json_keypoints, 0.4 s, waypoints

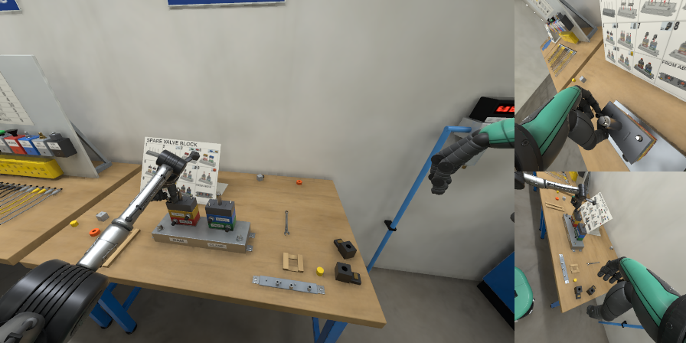R 269 -331 445, -1 0 -100, 87 50 -1, 62, tips 15 8 124, 21 85 125, 4 85 125, -13 85 122, -28 88 109. L 656 248 160, 0 -2 -100, -56 -83 2, 3, tips 17 -34 107, 18 -61 108, 7 -43 74, -10 -40 66, -21 -38 60. Base. Camera 115 -11 601, 85 -10 -52, -11 -99 1
{"right": {"points": [269.8, -331.1, 564.7, 233.5, -351.4, 445.0, 304.2, -310.5, 444.5], "thumb": [14.8, 8.3, 124.5], "index": [21.4, 85.0, 125.4], "middle": [4.0, 85.1, 125.2], "ring": [-12.5, 85.5, 121.7], "little": [-27.9, 87.7, 109.4]}, "left": {"points": [656.0, 250.7, 279.9, 649.3, 238.8, 160.2, 662.0, 257.4, 159.7], "thumb": [17.1, -34.4, 106.5], "index": [18.0, -60.7, 107.9], "middle": [6.6, -43.1, 74.5], "ring": [-9.9, -40.4, 66.0], "little": [-21.2, -38.5, 59.8]}, "base": [0.0, 0.0, 0.000]}

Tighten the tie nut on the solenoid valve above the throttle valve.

{"right": {"points": [269.9, -331.1, 564.6, 233.4, -351.4, 444.9, 304.5, -310.4, 444.4], "thumb": [14.7, 8.4, 124.5], "index": [21.4, 85.3, 125.4], "middle": [4.0, 85.3, 125.2], "ring": [-12.5, 85.6, 121.7]}, "left": {"points": [656.3, 248.8, 280.2, 650.4, 239.2, 160.4, 660.8, 256.3, 160.1], "thumb": [19.2, -45.2, 100.4], "index": [21.1, -48.0, 101.4], "middle": [6.6, -43.1, 71.5], "ring": [-9.9, -40.5, 63.1], "little": [-21.2, -38.5, 57.8]}}
